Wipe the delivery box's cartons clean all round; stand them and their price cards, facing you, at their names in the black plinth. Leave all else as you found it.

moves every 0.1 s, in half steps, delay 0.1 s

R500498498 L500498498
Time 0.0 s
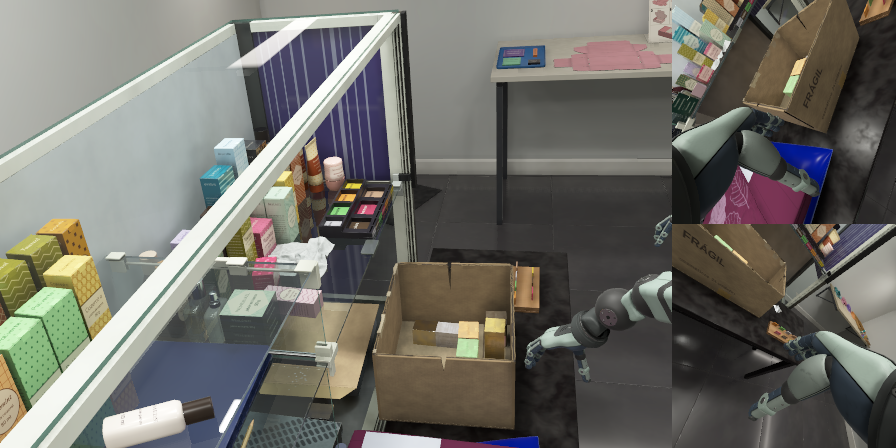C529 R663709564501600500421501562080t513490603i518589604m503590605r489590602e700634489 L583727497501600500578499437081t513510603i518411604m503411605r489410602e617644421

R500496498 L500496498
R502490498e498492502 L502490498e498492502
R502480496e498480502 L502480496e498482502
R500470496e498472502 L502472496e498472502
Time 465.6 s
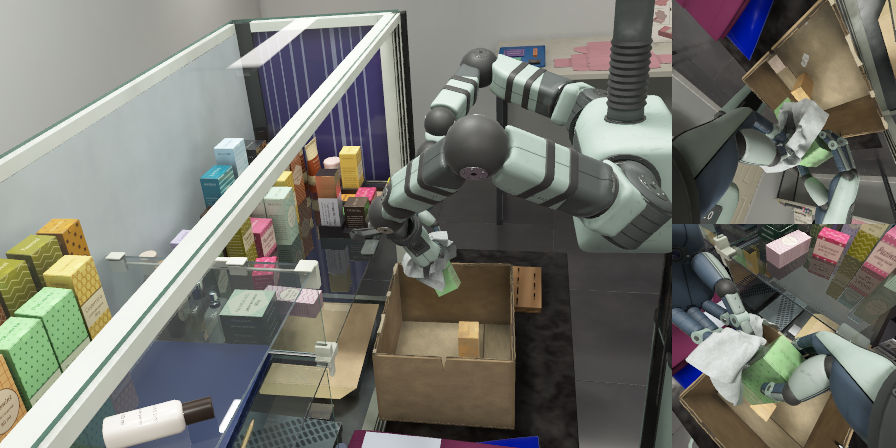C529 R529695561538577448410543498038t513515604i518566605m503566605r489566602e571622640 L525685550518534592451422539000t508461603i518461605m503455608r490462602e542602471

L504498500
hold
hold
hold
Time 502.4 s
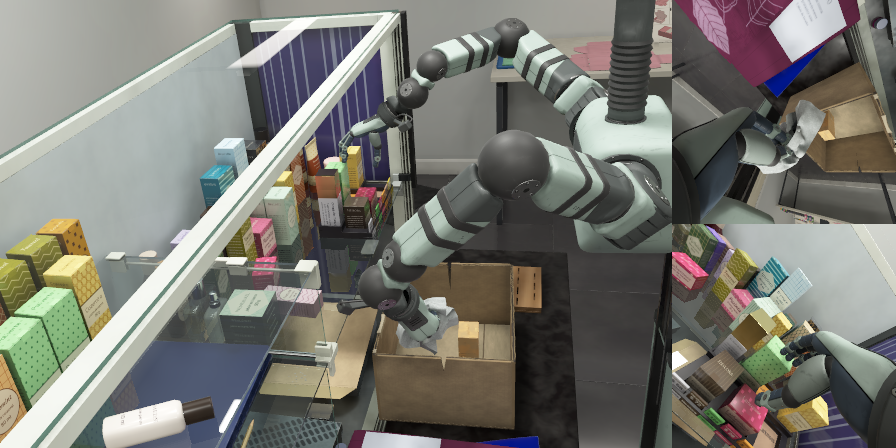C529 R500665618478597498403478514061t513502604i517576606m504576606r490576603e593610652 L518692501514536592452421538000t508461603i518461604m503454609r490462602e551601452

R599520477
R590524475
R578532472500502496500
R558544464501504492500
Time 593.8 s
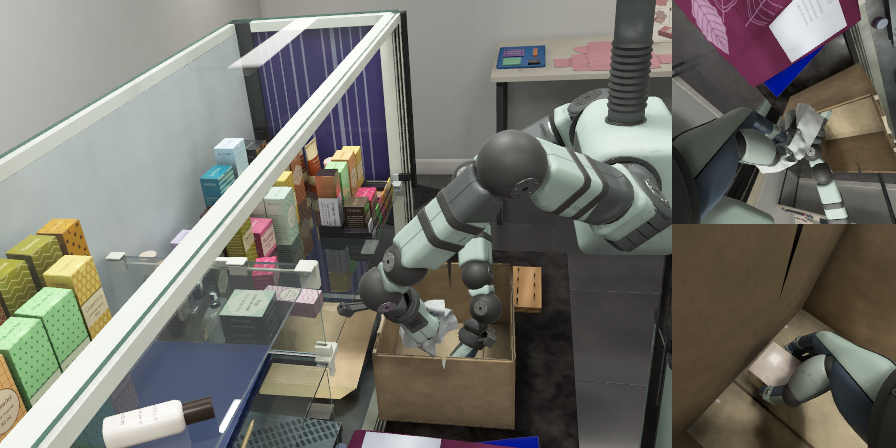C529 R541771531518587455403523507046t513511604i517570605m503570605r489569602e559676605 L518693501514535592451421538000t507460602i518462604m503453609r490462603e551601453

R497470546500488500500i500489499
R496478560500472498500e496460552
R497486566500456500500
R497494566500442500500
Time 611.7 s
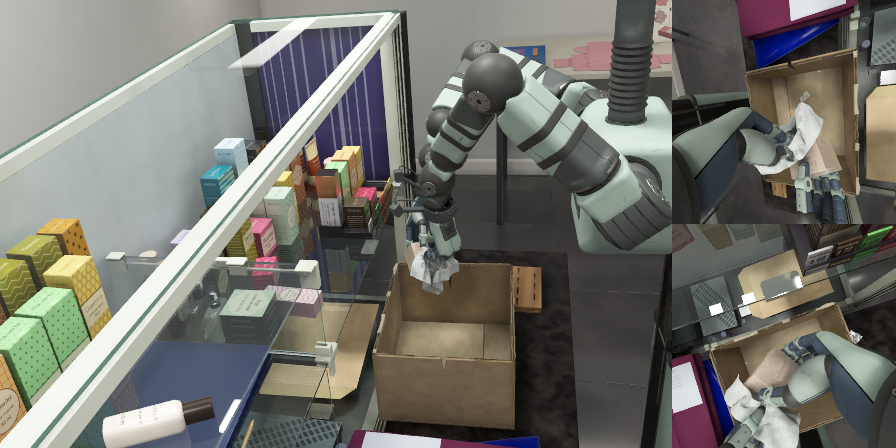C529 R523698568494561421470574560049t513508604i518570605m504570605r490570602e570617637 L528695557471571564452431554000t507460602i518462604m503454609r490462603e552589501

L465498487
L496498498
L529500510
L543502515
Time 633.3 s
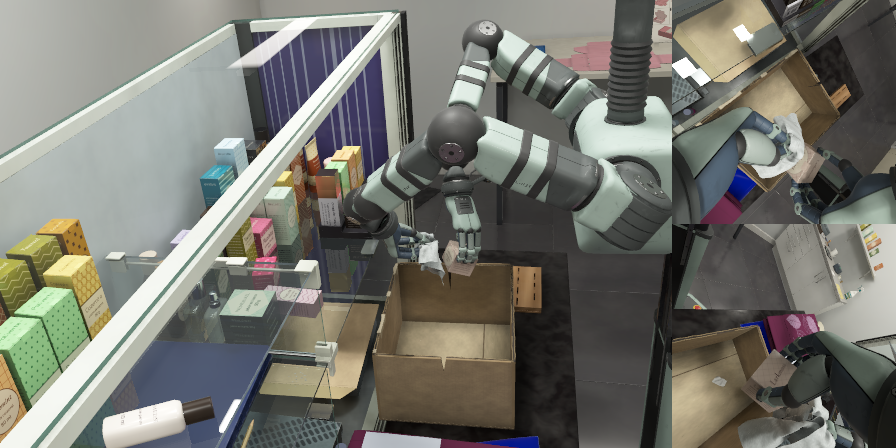C529 R547693553486599505521508403049t514506604i517568605m503568605r490567602e570603627 L528686556593531521537413467000t507460602i518462604m503453609r490462603e538607498

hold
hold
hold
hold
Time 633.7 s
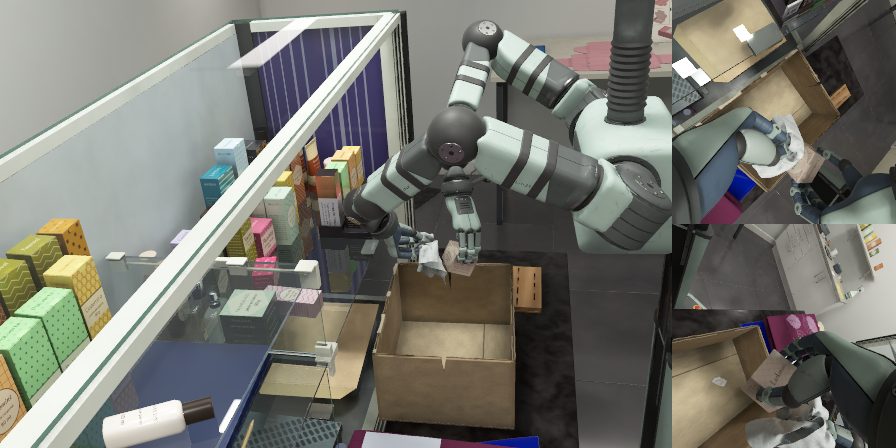C529 R547693553486599505521508403049t514506604i517568605m503568605r490567602e570603627 L528686556593531521537413467000t507460602i518462604m503453609r490462603e538607498

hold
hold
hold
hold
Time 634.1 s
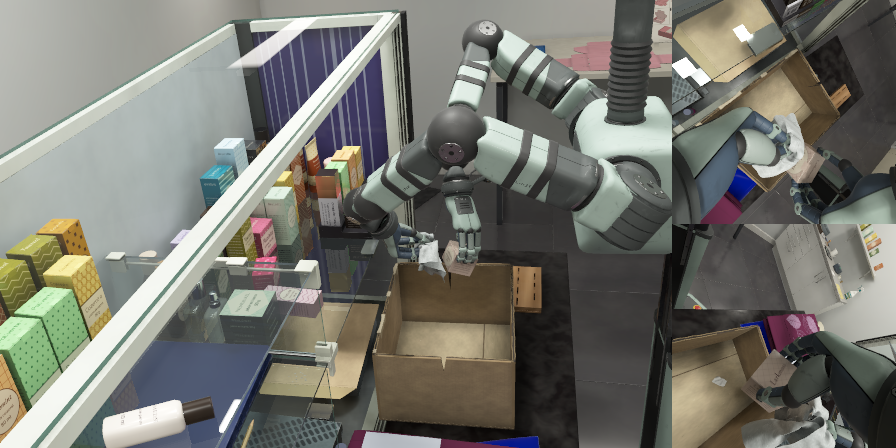C529 R547693553486599505521508403049t514506604i517568605m503568605r490567602e570603627 L528686556593531521537413467000t507460602i518462604m503453609r490462603e538607498

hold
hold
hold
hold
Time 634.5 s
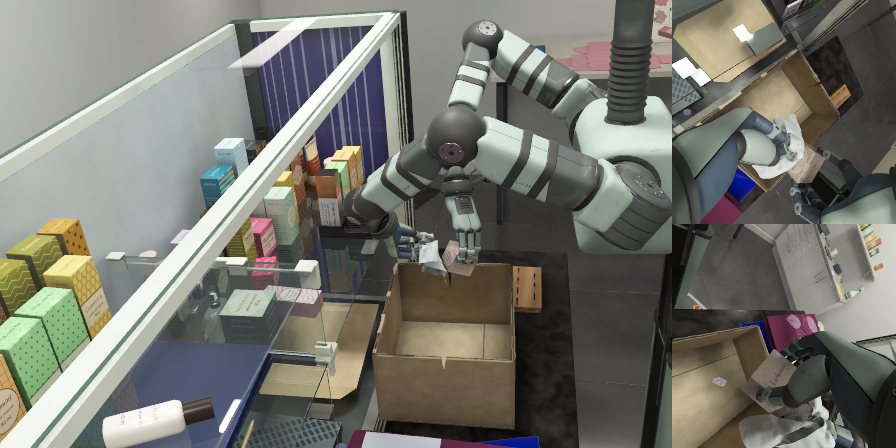C529 R547693553486599505521508403049t514506604i517568605m503568605r490567602e570603627 L528686556593531521537413467000t507460602i518462604m503453609r490462603e538607498

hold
R505496512 L499502488
R508492525502502498500 L496506472
R509494537504512496500 L495512452500498500500
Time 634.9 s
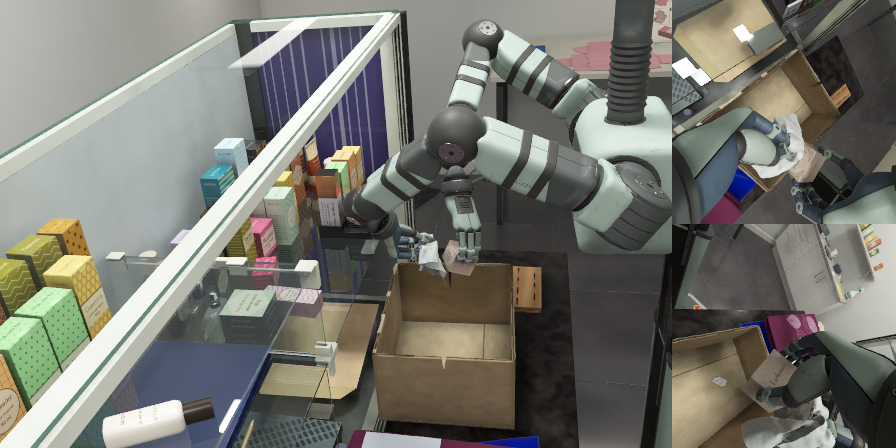C529 R547692555486599505521508403049t514506604i517568605m503568605r490567602e572603629 L527687554593531521537413467000t507460602i518462604m503453609r490462603e538607496

R507498548507524489500t499536491 L491516434498494498500
R508506556513540483500 L482514423492480495500
R506512556518556477500 L476512418485466489500
R502518552522568472500 L472508420477450482500
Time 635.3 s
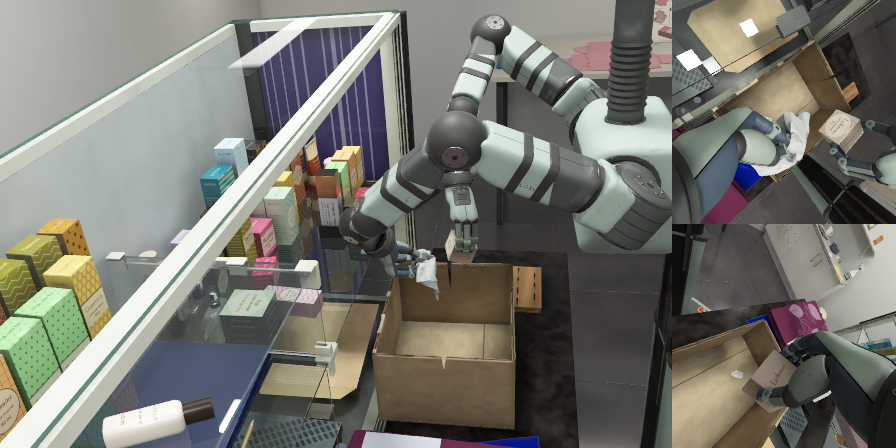C529 R549693567499599514498514401049t513507604i517568605m503568605r490568602e577602634 L524690540591529530537410475000t507460602i518462604m503453609r490462603e538606487

R498522550524576472500 L475502426470436476500
R496522550524580476500e494502494 L477500428468428474500
R494518551525582480500e494502494 L483500427466426470500
R492514553523584484500t502535492r500496500 L495500428465426464500
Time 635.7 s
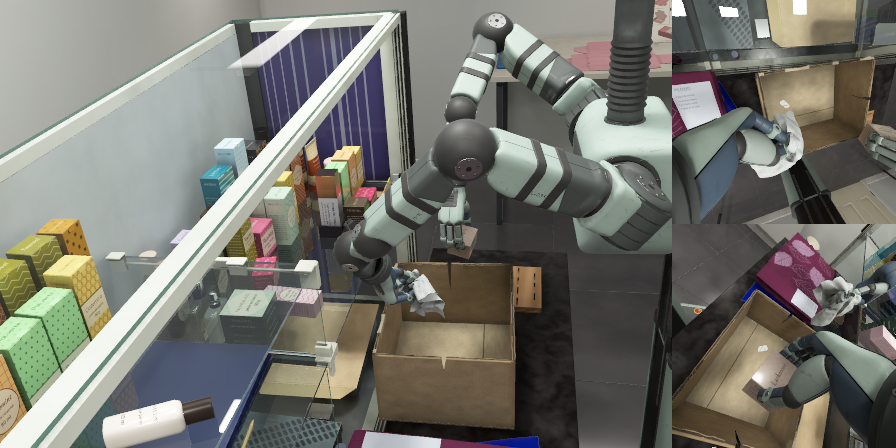C529 R549698578530593522449536422049t513507604i517568605m503568605r490568602e577601634 L517691525571525566522403513000t507460602i518462604m503453609r490462603e541604473

R490510555521586488500 L505500427467426462500
R488508557522586492500 L513502429469430462500e524490448
R486506559522586498500 L517504433473434462500e525494454
R482500561520584505500 L518504445477446466500
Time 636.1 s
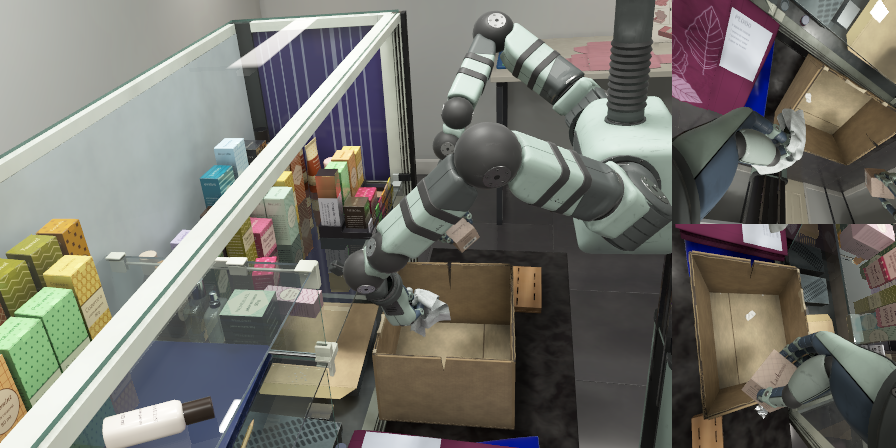C529 R547700591549586510417550476049t513507604i517568605m503568605r489568602e578600633 L516692509535529589479410537000t507460602i518462604m503453609r490462603e547601460

R483496563519584507500 L517502459482458471500
R481492568519586513500 L512500475489474483500
R479488572519584517500e502496500 L509500487493488492500
R479482574518582523500 L506500496496496496500
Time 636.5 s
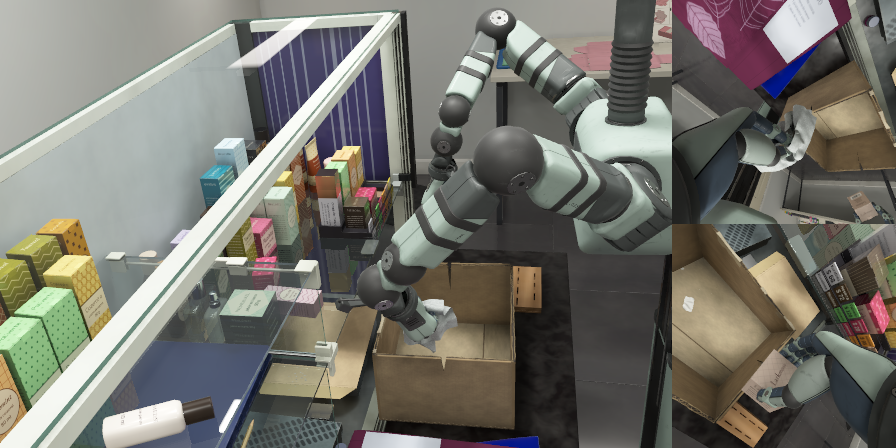C529 R542699604543590492419543539049t513507604i517568605m503568605r489568602e579598633 L518693501515535592453420538000t507460602i518462604m503453609r490462603e550600455

R481478576518582527500
R482470578518582531500 L502498502500500500500
R482464578517580537500
R484458579517576541500
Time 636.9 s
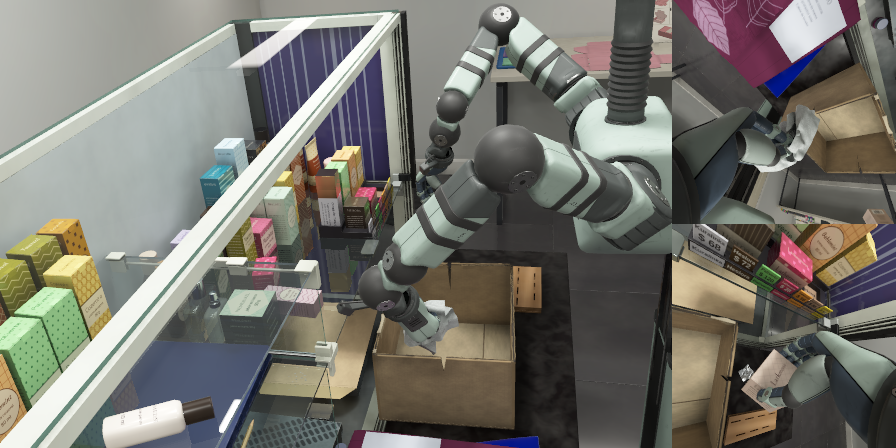C529 R537694621515598485452520586049t513507604i517568605m503568605r489568602e582596633 L518693501515536592452421538000t507460602i518462604m503453609r490462603e550600455

R484452581517574543500e507480483
R475456572515564539500e496482472
R464462563512552533500e485484463
R457472549510538525500e475496466
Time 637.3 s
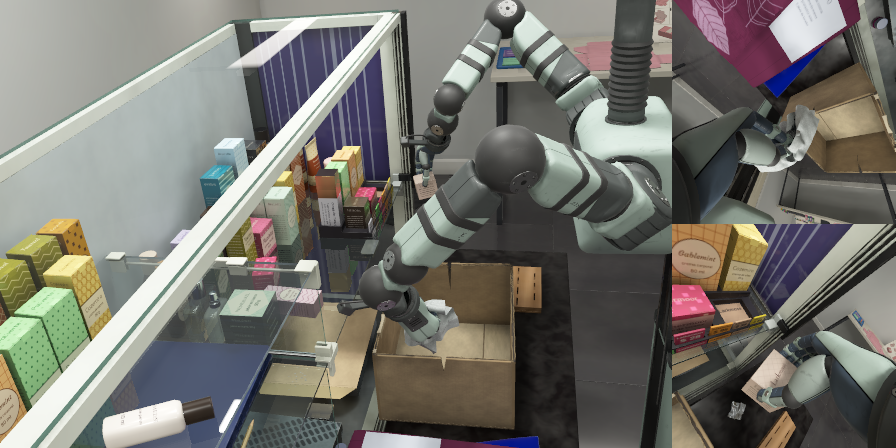C529 R530684639479598498500501600049t513507604i517568605m503568605r489568602e582591628 L518693501515536592452421538000t507460602i518462604m503453609r490462603e550600455

R452482536507524516500e472508476
R462494523505510508500t503536492
R473498510
R486498503
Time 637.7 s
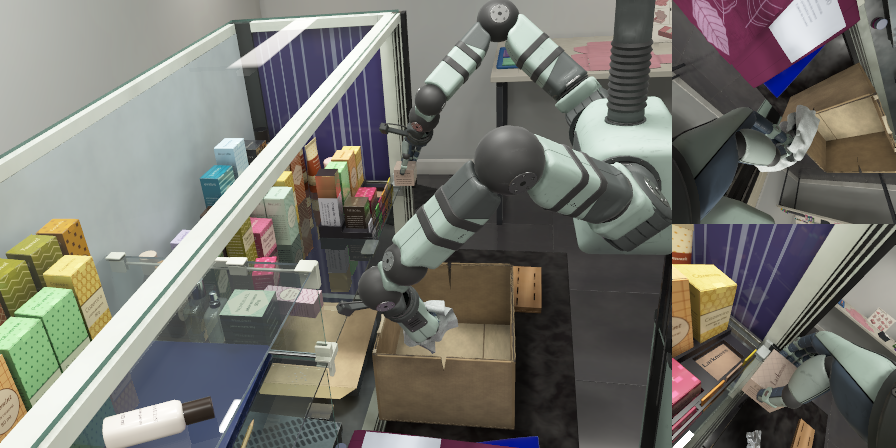C529 R520681646470595507515498599049t514507605i517568605m503568605r489568602e577593624 L518693501515536592452421538000t507460602i518462604m503453609r490462603e550600455

hold
hold
hold
hold
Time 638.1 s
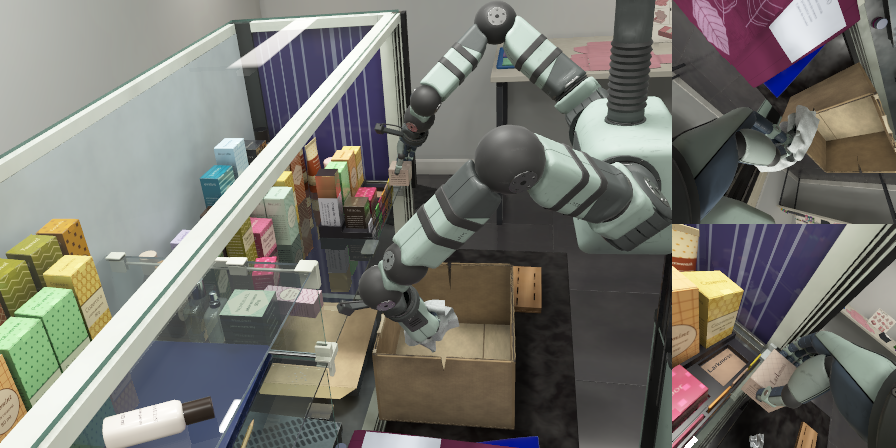C529 R519681646470595507515498599049t514506605i517568605m503568605r489567602e577593624 L518693501515536592452421538000t507460602i518462604m503453609r490462603e550600455

hold
R504500502
L502498502
hold
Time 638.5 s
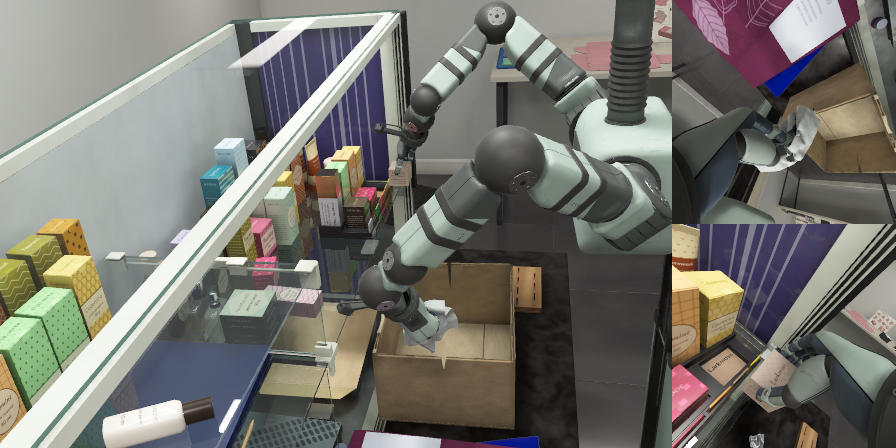C529 R519681646470595507514498599049t514506605i517568605m503568605r489567602e577593624 L518693501515536592452421538000t507460602i518462604m503453609r490462603e550600455

hold
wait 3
Rt500536492r500496499
R498498502498502500500
R492498503
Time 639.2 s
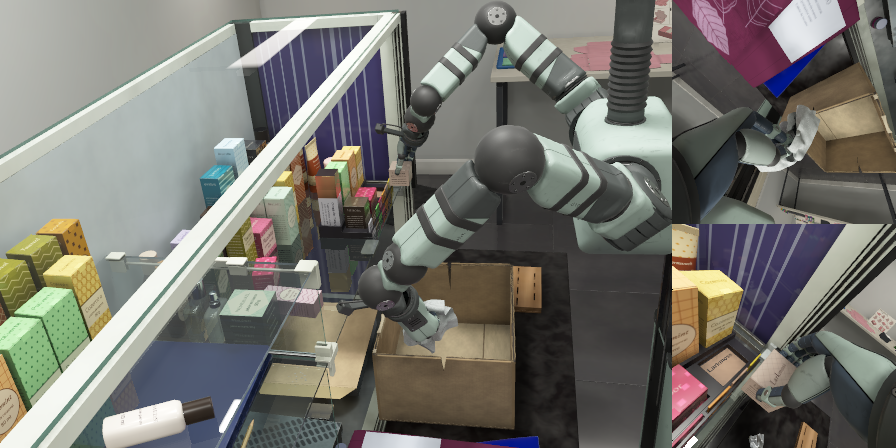C529 R519681646470595507515498599049t514506605i517568605m503568605r489567602e577594624 L518693501515536592452421538000t507460602i518462604m503453609r490462603e550600455

R484498505496500496500
R473496508494500494500
R463496513491500493500
R457496513489500493500
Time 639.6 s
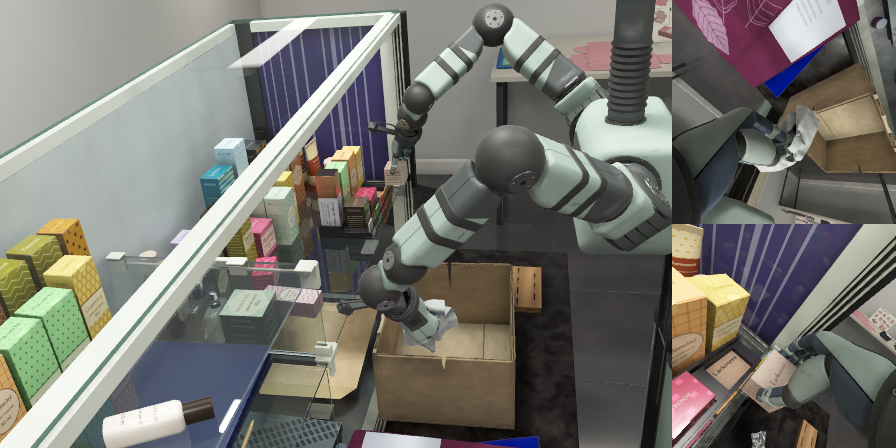C529 R514681648473596503515501599049t514506605i517568605m503568605r489567602e574596623 L518693501515536592452421538000t507460602i518462604m503453609r490462603e550600455

R455496513489500493500
R457494513489502493500
R465496511492502495500
R473500508
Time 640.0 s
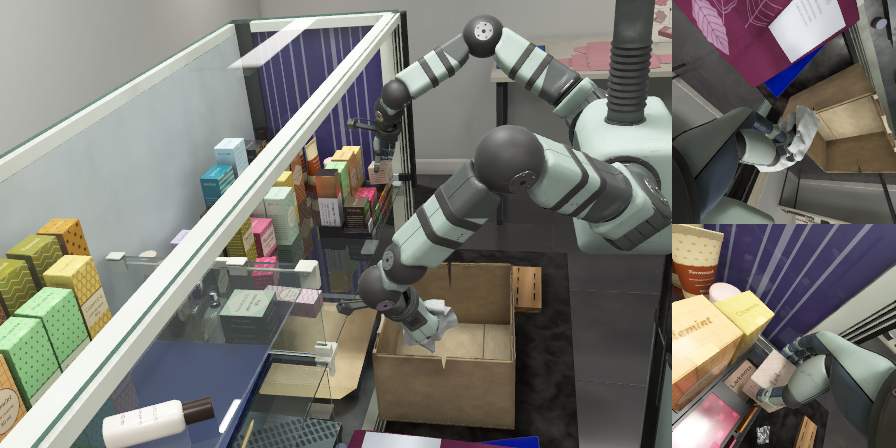C529 R504681650479598495517509598049t514506605i517568605m503568605r489567602e568601620 L518693501515536592452421538000t507460602i518462604m503453609r490462603e550600455

R482506505498498500500
R492512503
R498516502
R502518502
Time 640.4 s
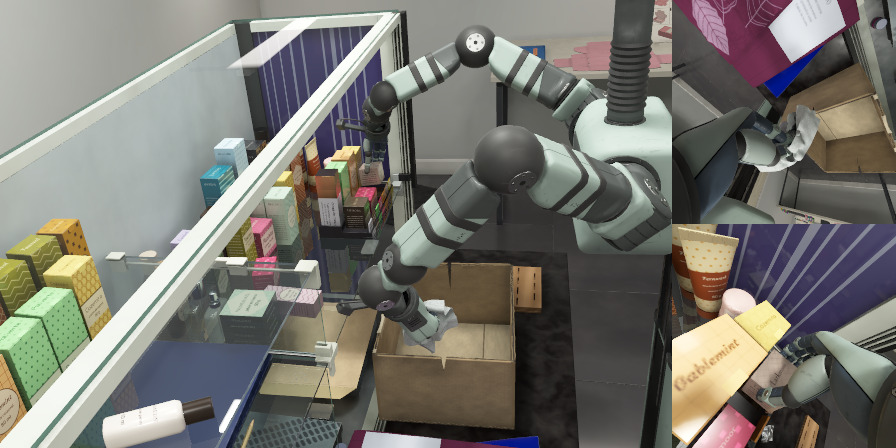C529 R500683651479598493516510598049t514506605i517568605m503568605r489567602e565605619 L518693501515536592452421538000t507460602i518462604m503453609r490462603e550600455

R504516502
R504510500
R502504500
hold
